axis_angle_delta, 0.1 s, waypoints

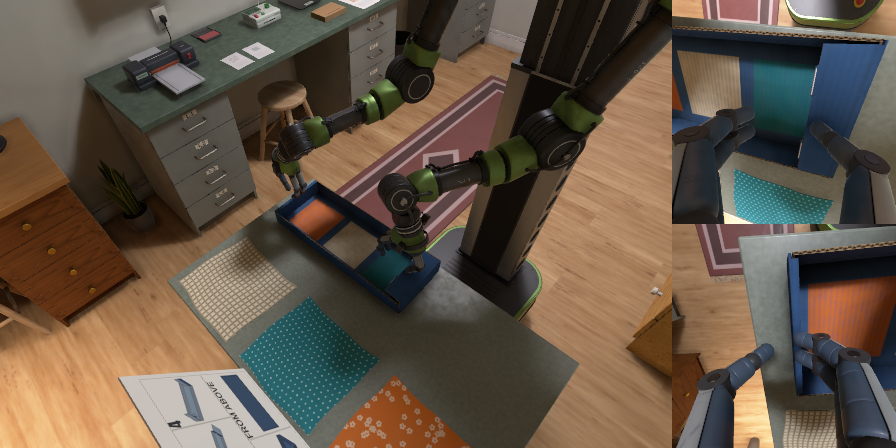R 540 -435 67, 0 1 -100, -5 100 1, 22, tips 0 -20 146, 12 19 147, -12 19 147. L 522 -21 81, 1 -23 -97, -5 97 -23, 61, tips 0 38 146, 12 -40 146, -12 -40 146. Base. Camera 1009 342 950, -40 -50 -77, -72 69 -7

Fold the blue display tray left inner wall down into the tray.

right position: -0.1 0.2 -1.3; rotation: -0.92 0.29 -0.25 1.2; gripper: 3.1; thumb: 0.0 0.0 0.0; index: 0.0 0.7 0.3; middle: 0.0 1.1 0.3
left position: 0.1 -0.3 -2.5; rotation: -0.99 -0.07 0.08 0.6; gripper: 5.8; thumb: 0.0 -0.1 0.0; index: 0.0 0.1 0.0; middle: 0.0 0.1 0.0
base: 0.0 0.0 0.0
